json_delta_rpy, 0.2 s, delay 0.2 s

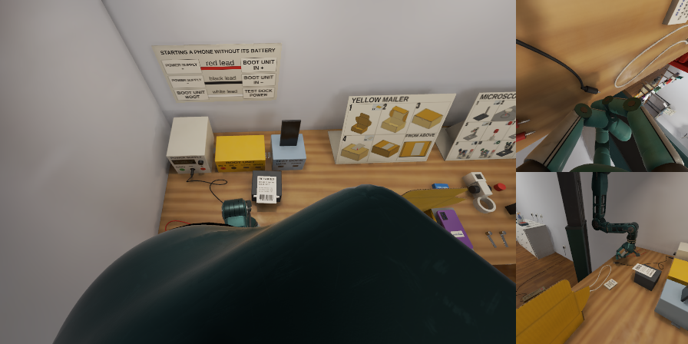R 182 -134 48, -59 -9 -80, -79 -12 60, 16, tips 0 29 105, -8 -5 136, -9 5 149. Base. Head -42 62. Camera 79 -43 861, 35 -31 -88, -67 -74 0

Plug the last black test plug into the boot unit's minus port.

{"arm": {"position": {"x": -0.3, "y": 0.1, "z": 0.6}, "grip": 0.09}}
